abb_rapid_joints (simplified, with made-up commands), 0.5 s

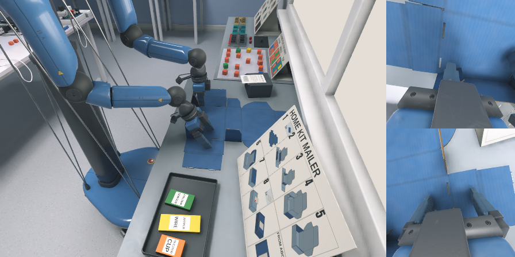R joints -24 -2 81 -15 -50 28, 492 -78 20, 53 3 -85, 5 -100 0, 94. L joints -16 0 88 -1 -85 18, 432 119 39, 7 0 -100, 3 -100 0, 0. Torso joints 755. Base. Camera 584 -740 675, -17 72 -67, 98 19 -4
T_ROB_R: MoveAbsJ [-24.0,-2.3,81.1,-14.5,-49.8,27.9], v10, fine, tool0;
T_ROB_R: g_MoveTo 93.6;
T_ROB_L: MoveAbsJ [-15.8,0.2,88.0,-1.1,-84.9,17.9], v10, fine, tool0;
T_ROB_L: g_MoveTo 0.0;
Set_torso [755.3];
Set_base [0.0,0.0,0.0];

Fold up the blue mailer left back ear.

T_ROB_R: MoveAbsJ [-23.9,-1.1,76.8,-15.6,-46.9,29.7], v40, fine, tool0;
T_ROB_R: g_MoveTo 93.8;
T_ROB_L: MoveAbsJ [-1.9,9.7,75.5,-0.6,-77.0,4.2], v300, fine, tool0;
Set_torso [754.1];
Set_base [-0.1,-0.1,0.0];
